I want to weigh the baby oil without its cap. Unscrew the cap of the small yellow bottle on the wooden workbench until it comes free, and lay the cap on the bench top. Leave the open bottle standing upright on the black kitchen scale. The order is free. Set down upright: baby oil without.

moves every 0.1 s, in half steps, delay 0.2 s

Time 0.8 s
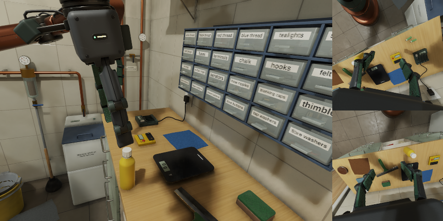C522 R478541323520597511449501586090e449496233 L453545415500600500545500589079e373499450

R446588520523480471500 L538532419498634500500e553528460
R448586520523480471500 L535532421498634498500
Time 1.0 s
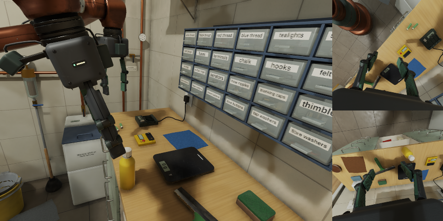C522 R474549326528594518445500583090e447499227 L456547409499600500576500565060e378501447

R449588526525482472500 L535532421498634500500
R454588531525482472500 L535530423500634498500
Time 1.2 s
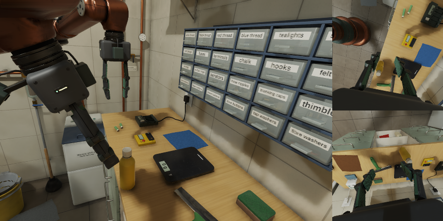C522 R470555327533591524441500581090e446501225 L459549403499600500592501540052e381502445

R458588534527480472500 L533528420500634498500
R468586533527480472500 L534528418500634498500e545522447
